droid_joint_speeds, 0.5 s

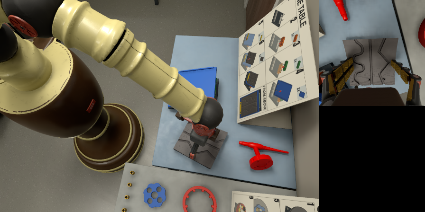R joints 0 32 47 56 0 44 9, 701 -1 17, 0 0 -100, -16 -99 0, 117. Torso joints 260. Camera 719 -203 793, -26 34 -91, 93 35 -13

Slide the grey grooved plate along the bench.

[0.01, -0.07, 0.05, 0.08, 0.00, -0.06, -0.28, 0.13, 0.000]
